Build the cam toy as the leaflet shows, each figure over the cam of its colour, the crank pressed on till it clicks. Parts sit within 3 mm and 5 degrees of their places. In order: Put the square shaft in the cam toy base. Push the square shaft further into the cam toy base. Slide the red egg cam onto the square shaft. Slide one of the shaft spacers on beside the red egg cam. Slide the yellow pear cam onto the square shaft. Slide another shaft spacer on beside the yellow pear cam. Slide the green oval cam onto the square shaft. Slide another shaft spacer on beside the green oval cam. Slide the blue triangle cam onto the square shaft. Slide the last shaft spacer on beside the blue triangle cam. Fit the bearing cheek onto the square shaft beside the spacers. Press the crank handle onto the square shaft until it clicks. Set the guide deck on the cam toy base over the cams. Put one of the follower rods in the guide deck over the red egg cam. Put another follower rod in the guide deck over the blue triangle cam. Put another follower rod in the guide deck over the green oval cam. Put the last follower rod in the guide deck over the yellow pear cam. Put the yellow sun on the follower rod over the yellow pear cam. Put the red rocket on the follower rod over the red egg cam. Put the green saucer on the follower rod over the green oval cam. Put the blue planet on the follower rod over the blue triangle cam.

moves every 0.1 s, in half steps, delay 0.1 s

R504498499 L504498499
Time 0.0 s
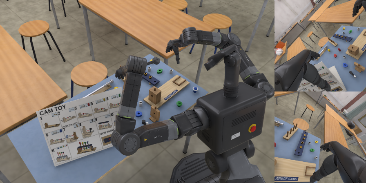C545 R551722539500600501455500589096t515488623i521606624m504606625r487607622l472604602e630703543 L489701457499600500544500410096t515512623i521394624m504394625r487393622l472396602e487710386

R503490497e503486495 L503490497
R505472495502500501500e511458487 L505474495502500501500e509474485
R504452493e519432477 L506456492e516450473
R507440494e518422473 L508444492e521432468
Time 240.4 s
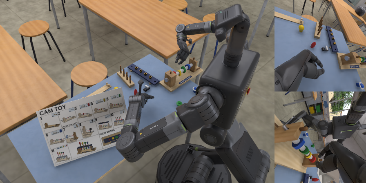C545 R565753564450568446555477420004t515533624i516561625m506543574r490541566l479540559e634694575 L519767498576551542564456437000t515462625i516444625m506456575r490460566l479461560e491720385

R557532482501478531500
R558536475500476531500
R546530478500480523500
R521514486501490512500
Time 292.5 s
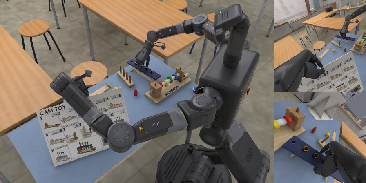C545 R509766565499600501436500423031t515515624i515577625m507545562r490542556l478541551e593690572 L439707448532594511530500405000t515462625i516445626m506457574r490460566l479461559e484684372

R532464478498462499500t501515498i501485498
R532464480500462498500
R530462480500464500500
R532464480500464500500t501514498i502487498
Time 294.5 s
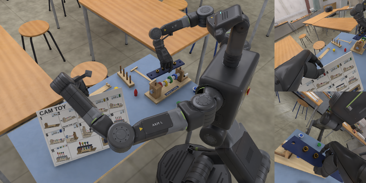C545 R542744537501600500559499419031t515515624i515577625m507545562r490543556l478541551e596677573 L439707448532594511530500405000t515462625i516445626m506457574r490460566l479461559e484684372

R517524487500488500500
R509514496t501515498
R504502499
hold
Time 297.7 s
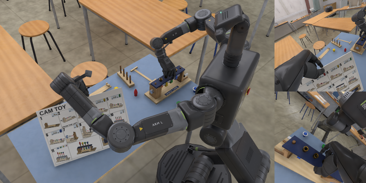C545 R545756533500600501567500426031t515515624i515577625m507545562r490543556l478541551e594683573 L439707448532594511530501405000t515462625i516445626m506457574r490460566l479461559e484684372

Rt501514498i502486498
hold
Rt501507499i501493499
Rt500499500i499500500
Ri500501500
Rt500498500i500501500
Rt500498500i500501500
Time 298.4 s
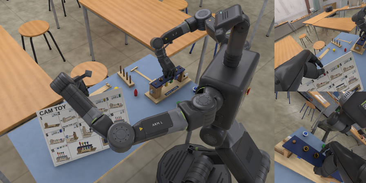C545 R545756534499600501567501426033t515514624i514579625m507545562r490543556l478541551e595683573 L439707448532594511530500405000t515462625i516445626m506457574r490460566l479461559e484684372

R502498500t500497500i500502500
Rt500494500i500507500m500499504r500500503l500500502
Rm500499506r500499504l500499503
Ri500504500m500500507r500498507l501498506
Rm500500506
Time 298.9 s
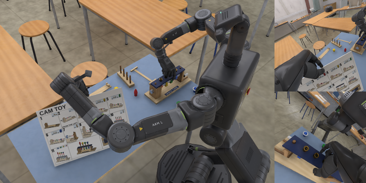C545 R545756534499600501567501426041t515509624i514586625m507544566r490542558l478541553e594683573 L439707448532594511530501405000t515462625i516445626m506457574r490460566l479461559e484684372

Rm500500505r500500504l500500503
Rm500500504r500500502l500500502
R502484500r500500502l500500502
R502456500
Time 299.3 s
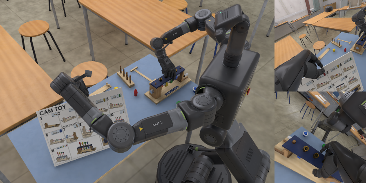C545 R545756534499600501567501426043t515507624i514587625m507544573r490541564l478540558e594683573 L439707448532594511530501405000t515462625i516445626m506457574r490460566l479461559e484684372

R494442500500506500500r500500501
R482448501500514500500
R466466504500524500500
R452478508498532500500
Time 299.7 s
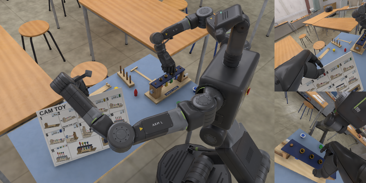C545 R543747533499600501564501423043t515507624i514587625m507544574r490541565l478540559e595679573 L439707448532594511530501405000t515462625i516445626m506457574r490460566l479461559e484684372

R445486510498536500500
R445488510500538500500
R447488509500538500500e477492491
R446488507500536500500
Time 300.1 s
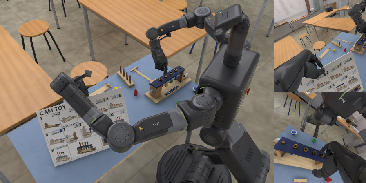C545 R532743536500600500543500409043t515507624i514587625m507544574r490541565l478540559e592679572 L439707448532594511530500405000t515462625i516445626m506457574r490460566l479461559e484684372

R448490507500536500500
R448494507500536502500
R449500509500538502500
R451504508500538502500
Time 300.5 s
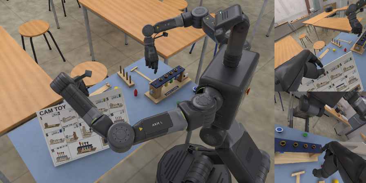C545 R520742537501600500517500401043t515507624i514587625m507544574r490541565l478540559e587678570 L439707448532594511530501405000t515462625i516445626m506457574r490460566l479461559e484684372

R451508508499538502500
R450510506499536502500
R450512506500536500500
R451514508500538500500
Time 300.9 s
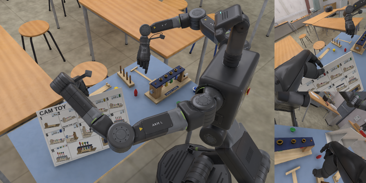C545 R510744539500600500490500400043t515507624i514587625m507544574r490541565l478540559e584679568 L439707448532594511530501405000t515462625i516445626m506457574r490460566l479461559e484684372

R452518508500538502500
R452524508500536502500
R452526508500536502500
R455524509500538502500
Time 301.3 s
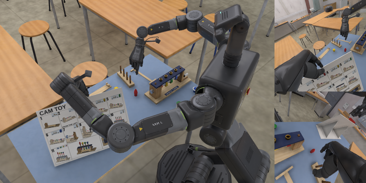C545 R499748541500600499464500407043t515507624i514587625m507544574r490541565l478540559e579682566 L439707448532594511530501405000t515462625i516445626m506457574r490460566l479461559e484684372

R453522510500538502500
R451522508500536500500
R462518505500528500500
R482508502500516502500
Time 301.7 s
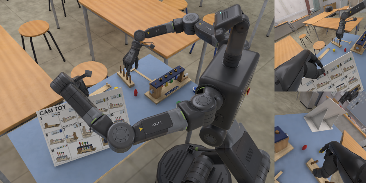C545 R489753542501600499441500420043t515507624i514587625m507544574r490541565l478540559e575684563 L439707448532594511530501405000t515462625i516445626m506457574r490460566l479461559e484684372

hold
hold
hold
hold
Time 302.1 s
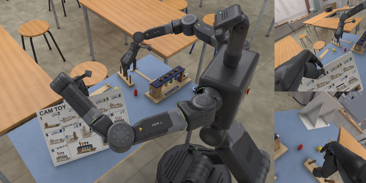C545 R486754543500600499435500424043t515507624i514587625m507544574r490541565l478540559e574685562 L439707448532594511530501405000t515462625i516445626m506457574r490460566l479461559e484684372

Rt500499500i501501500m500500501
Rt500495501i503506501m499500512
Rt500489501i505511501m498509532
Rt500484499i506516499m499538546
Rt501486498i506511498m501559536
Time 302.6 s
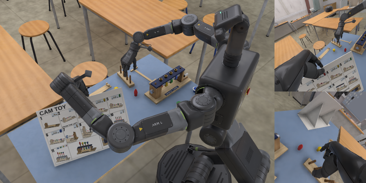C545 R486754543500600499435499424052t515502625i517593626m506544589r490541565l478540559e574685562 L439707448532594511530501405000t515462625i516445626m506457574r490460566l479461559e484684372

Ri504507498m502545517
Rm501526502
Rt500499500m500511500
hold
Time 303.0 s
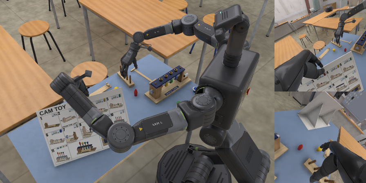C545 R486754543500600499435499424096t515488623i523605624m506600626r490541565l478540559e574685562 L439707448532594511530501405000t515462625i516445626m506457574r490460566l479461559e484684372

R502500501t500505501i500490501m500492500
R502504501t500511501i500485501m500489499
R504506499t500514501i500486500m500489499
R504508499t500512501i500488500m500490500
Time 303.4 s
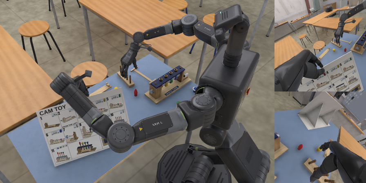C545 R486755543500600499435499424090t515492624i523596625m506598625r490541565l478540559e574685562 L439707448532594511530501405000t515462625i516445626m506457574r490460566l479461559e484684372

R506508500i500487500m500487500
R504506501i500487500m500488500
R504506501t499501498i500488500m500488500
R502506501t499507499i500488500m500488500
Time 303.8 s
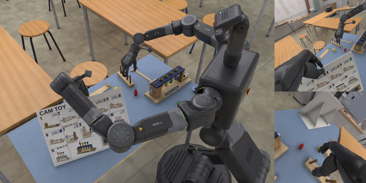C545 R487757543500600499435499424062t516505625i523579625m506583625r490541565l478540559e574686562 L439707448532594511530501405000t515462625i516445626m506457574r490460566l479461559e484684372

R502510501t500510499i500490500m500488500
R504514499t500511500i500496500m500490500
R504522499t500512500i500498500m500495500
R502532500t500512500m500497500
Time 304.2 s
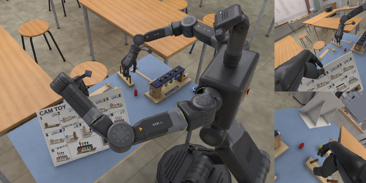C545 R487759543500600499435499424039t515514624i523567625m506569625r490541565l478540559e574687562 L439707448532594511530501405000t515462625i516445626m506457574r490460566l479461559e484684372

R502530500t500504500i501500500m500499500
R502514501t501506499i500495499m500496499
R502502501t500501500i500499500m501500500
Rt500504500i500499500m500499500
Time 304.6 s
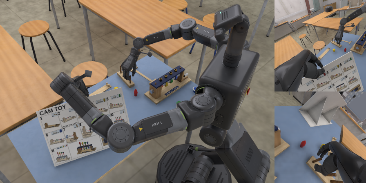C545 R487765543500600499435499424027t515523624i524566625m506565625r490541565l478540559e573691561 L439707448532594511530500405000t515462625i516445626m506457574r490460566l479461559e484684372

Rt501515497i499495499m500494498r500500498l500500499
Rt500506500i498494500m497494501r500499501l500500501
Rt501509501i498494500m498494501
Ri498494500m498495501
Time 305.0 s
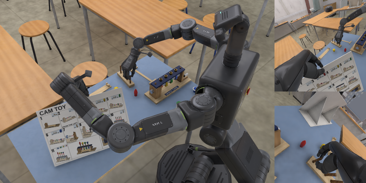C545 R487765543500600499435499424011t516534623i523561624m506560624r490541565l478539559e573691561 L439707448532594511530501405000t515462625i516445626m506457574r490460566l479461559e484684372

Ri499495500
Rt500502500i500498501m500498500
hold
Rt499502499
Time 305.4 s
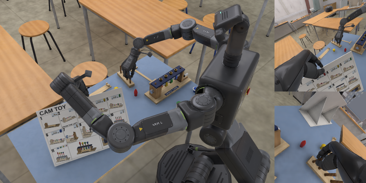C545 R487765543500600499435499424004t516537625i521556625m504556625r490540566l478539560e573691561 L439707448532594511530501405000t515462625i516445626m506457574r490460566l479461559e484684372

Rt499503499
Rt499503498m501498499
Rt499503498
Rm500497498
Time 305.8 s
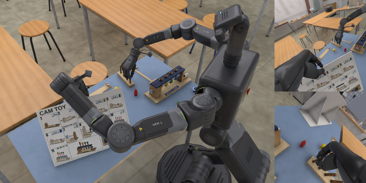C545 R487765543500600499435499424003t516538624i521556626m504556626r490540566l478540560e573691561 L439707448532594511530501405000t515462625i516445626m506457574r490460566l479461559e484684372

Rt498503499i499499499
Rt498503500i499501499m499497498
hold
R502488501
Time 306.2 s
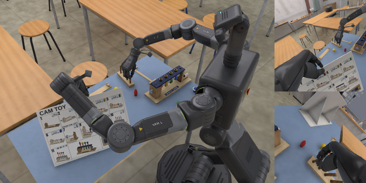C545 R487765543500600499435499424003t515538624i521556625m504556625r490540566l478540560e573691561 L439707448532594511530501405000t515462625i516445626m506457574r490460566l479461559e484684372

R504474501
R504464501
R504462499
R502468500
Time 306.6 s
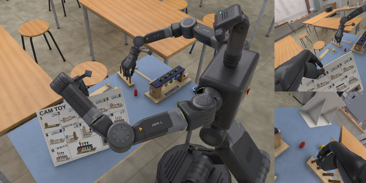C545 R487761543500600499435499424003t515538624i520557625m503556625r490540566l478540560e574688562 L439707448532594511530501405000t515462625i516445626m506457574r490460566l479461559e484684372

R502482500500498500500
hold
hold
hold
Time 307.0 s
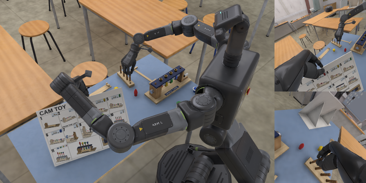C545 R487757543500600500436500423003t515538624i520557625m503556625r490540566l478540560e574686562 L439707448532594511530501405000t515462625i516445626m506457574r490460566l479461559e484684372

R538474486501492504500
R572448474500484506500
R591434469498482509500
R592436464498480507500
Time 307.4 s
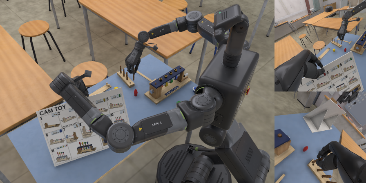C545 R495750539497600500441498419003t515538624i520557625m503556625r490540566l478540560e581682567 L439707448532594511530501405000t515462625i516445626m506457574r490460566l479461559e484684372

R592436463500480506500e573458529
R590436463500480506500e572460523
R588438465498480507500
R589438467497480505500
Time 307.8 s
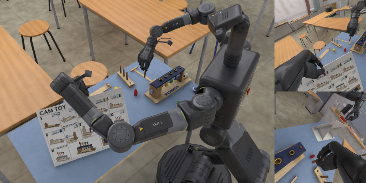C545 R513737532491600499453495412003t515538624i520557625m503556625r490540566l478540560e597673573 L439707448532594511531501405000t515462625i516445626m506457574r490460566l479461559e484684372

R591436467497478505500
R589442469498480507500
R572466474499484504500
R547494482499488502500
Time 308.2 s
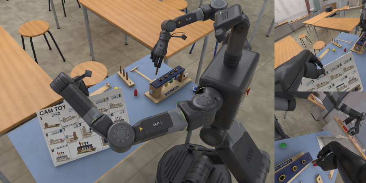C545 R531726525486599496466492406003t515538624i520557625m503556625r490540566l478540560e613669576 L439707448532594511530501405000t515462625i516445626m506457574r490460566l479461559e484684372

R523506492
hold
R504498499
hold
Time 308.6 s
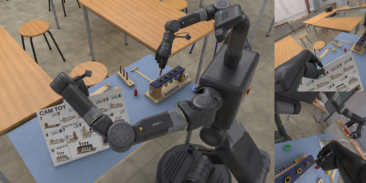C545 R535726523486599495470491405003t515538624i520557625m503556625r490540566l478540560e617670577 L439707448532594511531500405000t515462625i516445626m506457574r490460566l479461559e484684373

hold
hold
R496518501507500486500
R490538502512500474500
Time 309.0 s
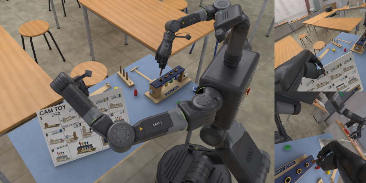C545 R535726523487599495470492405003t515538624i520557625m503556625r490540566l478540560e617670577 L439707448532594511530501405000t515462625i516445626m506457574r490460566l479461559e484684373

R490540500511500477500
R496534499
R502532500501500498500
R504536501
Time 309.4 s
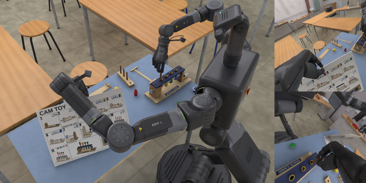C545 R533735523501600501470501405003t515538624i520557625m503555624r490540566l478540560e608670576 L439707448532594511530500405000t515462625i516445626m506457574r490460566l479461559e484684373

R502536500
R501534498
R500520498
hold
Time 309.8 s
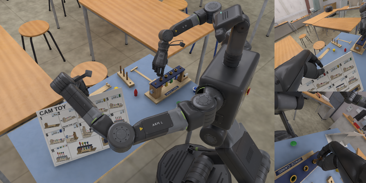C545 R533742523501600501470501405003t514538624i520557625m503555624r490540566l478540560e606673576 L439707448532594511531501405000t515462625i516445626m506457574r490460566l479461559e484684372

hold
Rt499500500i501495500m501502502
Ri501494500m502502503
Ri500497500m501500501
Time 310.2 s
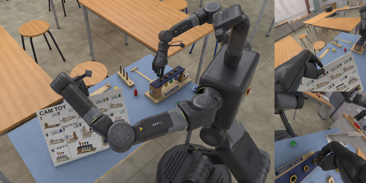C545 R533743523501600501470501405003t514537625i521556626m504556625r490540566l478540560e606673576 L439707448532594511530501405000t515462625i516445626m506457574r490460566l479461559e484684372

Rt500501500i499503500m499498498
R502498501t501500500m498499498
Rt501499499i499505499m499501498
R502480501t500498499i499504499m500502499
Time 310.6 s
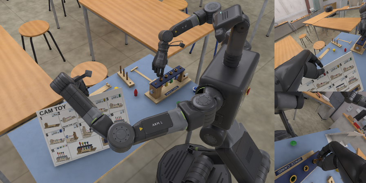C545 R533743523501600501470501405005t514537625i521557626m503556625r490540566l478540560e606673576 L439707448532594511530500405000t515462625i516445626m506457574r490460566l479461559e484684372

R504450499t500497500i500504500m500503500e510472500
R483444504500508500500t500491501i501508501m500508501
R446470514500518500500t501492500i502506500m502507501
R418502525500526500500i503503500m502506501
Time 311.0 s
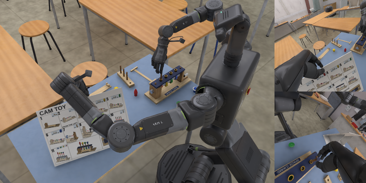C545 R531735524501600501466501406017t514531625i521564625m503562625r490540566l478540560e606669575 L439707448532594511530501405000t515462625i516445626m506457574r490460566l479461559e484683372

R412522535498530500500i502501500m502503500
R416532544498530500500
R420534549500530502500i501500500m501501500
R420536549500530502500
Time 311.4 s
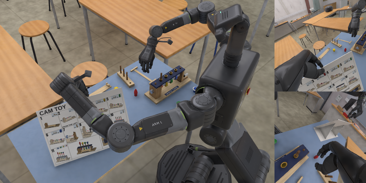C545 R512739532501600500447501415024t515527624i523566625m506566625r490540566l478540560e596671573 L439707448532594511530500405000t515462625i516445626m506457574r490460566l479461559e484684373

R421538547500530502500
R421538549500532502500
R422538552500532502500
R423540554501530504500
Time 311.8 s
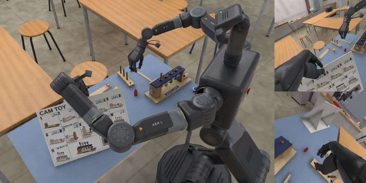C545 R496747542501600499430500429024t515527624i524566625m506566625r490540566l478540560e585677569 L439707448532594511530501405000t515462625i516445626m506457574r490460566l479461559e484683372

R422542552500530502500
R440532540500524502500
R470514520
hold
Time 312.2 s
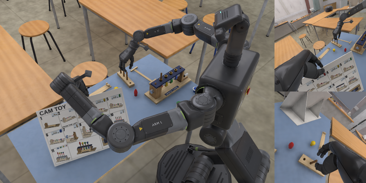C545 R481755551501600499418500442024t515527624i524566625m506566625r490540566l478540560e574684562 L439707448532594511530500405000t515462625i516445626m506457574r490460566l479461559e484683372

hold
hold
hold
hold
R501524498502502500500
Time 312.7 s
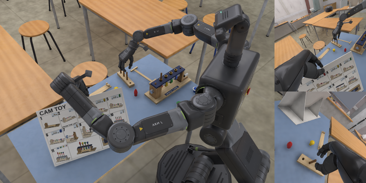C545 R481755551500600499418499443024t515527624i524566625m506566625r490540566l478540560e573685562 L439707448532594511530501405000t515462625i516445626m506457574r490460566l479461559e484683372

R501548496
R503550495
R502532500500500502500
R502516500
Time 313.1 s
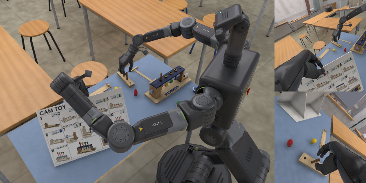C545 R481762551500600500418500443024t515527624i524566625m506566625r490540566l478540560e572689560 L439707448532594511530500405000t515462625i516445626m506457574r490460566l479461559e484684372

hold
hold
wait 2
Rt500507500i497494500m498493500
Rt501511500i498494500m498494501
